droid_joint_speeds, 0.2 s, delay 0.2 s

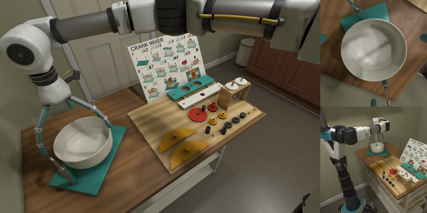R joints 86 19 -92 58 -92 85 73, 655 -53 172, 1 0 -100, -83 56 -1, 175, tips 0 -115 186, 100 58 186, -100 58 187. Torso joints 490. Base. Camera 216 132 616, 35 -62 -70, -89 -45 -5

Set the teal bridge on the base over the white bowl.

[0.03, 0.47, 0.02, 0.49, 0.01, 0.04, 0.00, 0.00, 0.000, 0.042, 0.027, -0.030, -0.020, 0.023, 0.035, -0.017, 0.025, 0.000, 0.000, 0.000, 0.00]
